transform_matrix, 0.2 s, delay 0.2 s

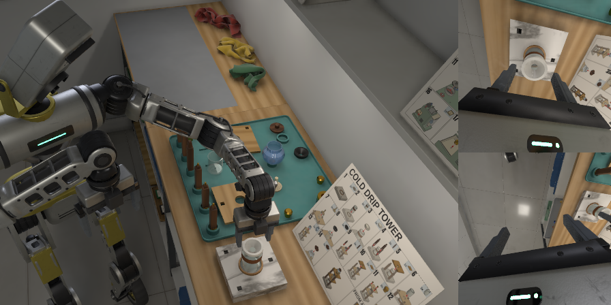R 404 4 361, 0 0 -100, 0 100 0, 110. L 540 326 154, 1 0 -100, 40 92 0, 72. Base. Camera 1059 -234 1205, -54 48 -69, 63 77 4
right matrix: -1.000 0.000 0.000 0.404 0.000 1.000 0.000 0.004 0.000 0.000 -1.000 0.361; gripper: 0.110
left matrix: -0.916 0.401 0.005 0.540 0.401 0.916 -0.005 0.326 -0.007 -0.002 -1.000 0.154; gripper: 0.072
base: 0.000 0.000 0.000

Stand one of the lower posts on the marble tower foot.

right matrix: -1.000 0.000 0.000 0.403 0.000 1.000 0.000 0.004 0.000 0.000 -1.000 0.361
left matrix: -0.773 0.634 0.022 0.472 0.634 0.773 -0.017 0.358 -0.028 0.001 -1.000 0.175; gripper: 0.046
